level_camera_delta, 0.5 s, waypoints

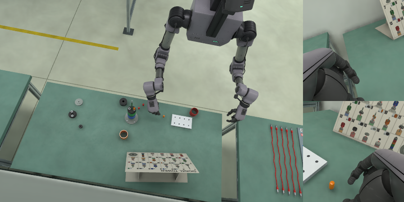R 188 1377 539, 34 94 4, 4 2 -100, 15, tips 15 26 125, 22 67 125, 5 43 74, -11 40 66, -27 37 59. L 678 1293 474, -30 95 5, 6 -4 100, 14, tips 15 -26 125, 22 -67 126, 5 -43 74, -11 -40 66, -27 -37 59. Base. Camera 1452, 9 91 41, 99 -10 0

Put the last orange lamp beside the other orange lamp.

R508502463500495504501t500500499i500500500m500500500r500500500l500500499 L499500500500500500501t500500500i500500500m500500500r500500500l500500500 B500500500
